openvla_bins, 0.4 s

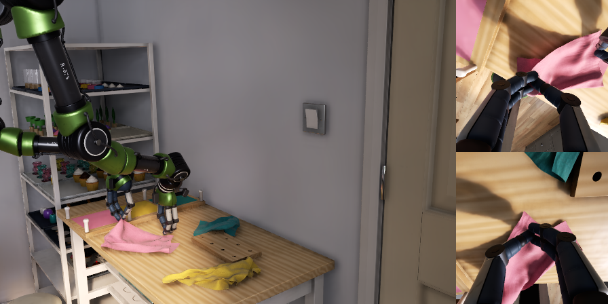R -202 257 1503, 2 98 21, 63 14 -76, 0, tips 0 -5 144, 12 3 146, -12 3 146. L -353 207 1489, 1 98 22, 92 7 -39, 0, tips 0 7 145, 12 1 146, -12 -3 147. Base. Camera 1383, -3 -98 -21

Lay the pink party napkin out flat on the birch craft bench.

123 124 130 127 90 120 84 128 108 130 128 149 129 128 149 129 128 128 128 128 128 128 1 128 128 128 128 128 128 128 128 128 128 128 128
